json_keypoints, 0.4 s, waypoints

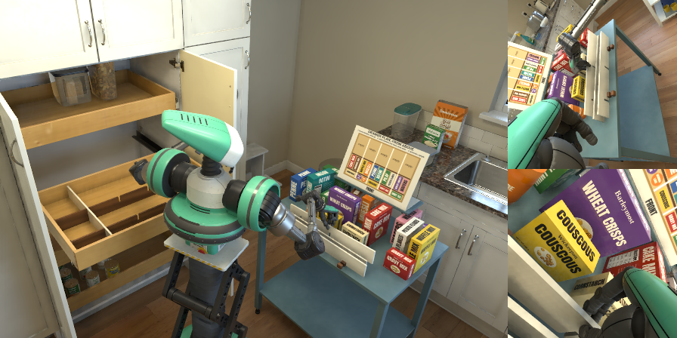R 538 -330 906, -11 -33 -94, 94 -33 1, 3, tips 15 36 124, 24 53 126, 7 54 125, -10 42 56, -22 42 51. L 392 171 1135, 21 4 -98, -17 99 0, 13, tips 15 -27 124, 15 -66 125, 7 -43 74, -10 -41 66, -21 -39 60. Base. Camera -1069 -736 2153, 77 40 -50, 48 -88 4
{"right": {"points": [551.1, -290.4, 1018.8, 527.2, -326.4, 906.2, 548.8, -334.0, 906.4], "thumb": [15.1, 35.5, 124.1], "index": [23.9, 53.1, 126.3], "middle": [7.0, 53.7, 125.0], "ring": [-10.1, 42.0, 56.2], "little": [-21.9, 41.6, 51.1]}, "left": {"points": [367.1, 166.9, 1252.7, 389.1, 187.4, 1135.4, 394.8, 155.1, 1135.4], "thumb": [15.2, -26.9, 124.3], "index": [14.8, -66.3, 125.2], "middle": [6.6, -43.0, 73.6], "ring": [-9.9, -40.6, 65.7], "little": [-21.2, -39.3, 59.5]}, "base": [0.0, 0.0, 0.000]}

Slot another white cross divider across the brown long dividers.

{"right": {"points": [529.9, -253.0, 1092.5, 515.5, -292.2, 979.5, 535.2, -295.3, 979.8], "thumb": [16.9, 52.6, 117.7], "index": [21.3, 42.5, 122.2], "middle": [6.0, 46.2, 121.2], "ring": [-9.5, 41.0, 56.8], "little": [-21.2, 40.7, 52.2]}, "left": {"points": [366.6, 167.0, 1252.9, 388.6, 188.1, 1135.6, 394.4, 154.6, 1135.6], "thumb": [15.2, -27.0, 124.3], "index": [15.2, -66.8, 124.9], "middle": [6.5, -43.2, 73.7], "ring": [-10.0, -40.3, 65.5], "little": [-20.9, -39.2, 59.2]}, "base": [0.0, 0.0, -0.001]}
